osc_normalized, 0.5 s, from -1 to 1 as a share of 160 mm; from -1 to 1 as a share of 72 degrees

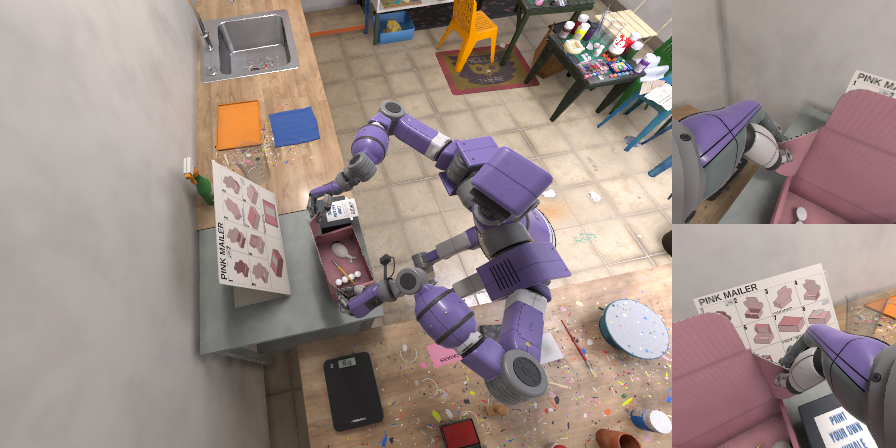R 598 -159 167, 39 59 -71, 83 -56 0, 0, tips 16 39 124, 22 52 125, 5 50 125, -12 48 121. L 585 101 166, 46 -54 -71, -77 -64 0, 0, tips 15 -40 124, 21 -52 126, 4 -52 123, -12 -51 121. Base. Camera 633 324 1065, -9 -44 -89, -97 25 -3

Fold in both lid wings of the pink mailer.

[0.098, 0.067, 0.004, -0.006, 0.000, -0.187, 1.00, 0.000, 0.000, 0.000, 0.000, 0.000, 0.000, 0.000, 0.000, 0.000, 0.000, 0.000, 0.000, 0.141, -0.033, -0.006, 0.004, 0.004, 0.138, 1.00, 0.000, 0.000, 0.000, 0.000, 0.000, 0.000, 0.000, 0.000, 0.000, 0.000, 0.000, 0.000, 0.000, 0.000, 0.000]
